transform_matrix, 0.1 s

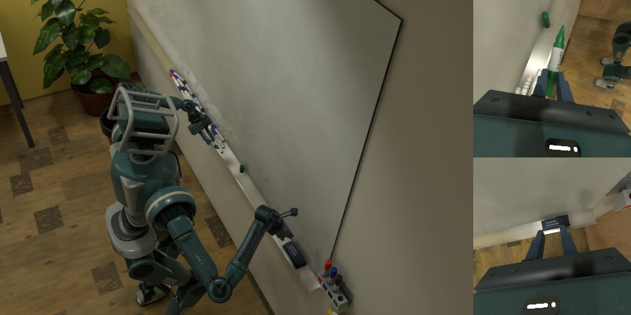R 456 -374 980, 55 2 -84, -1 -100 -2, 31. L 438 333 856, 31 -57 -76, -95 -16 -26, 18. Base. Camera -232 -1250 2519, 32 62 -72, 90 -44 2
right matrix: 0.837 -0.007 0.547 0.456 -0.018 -1.000 0.015 -0.374 0.547 -0.023 -0.837 0.980; gripper: 0.031
left matrix: -0.030 -0.952 0.306 0.438 -0.809 -0.156 -0.567 0.333 0.587 -0.265 -0.765 0.856; gripper: 0.018
base: 0.000 0.000 0.000

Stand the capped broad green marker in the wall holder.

right matrix: 0.834 -0.004 0.551 0.461 -0.017 -1.000 0.019 -0.304 0.551 -0.025 -0.834 0.962
left matrix: -0.035 -0.950 0.310 0.432 -0.790 -0.164 -0.591 0.369 0.612 -0.266 -0.745 0.859; gripper: 0.000
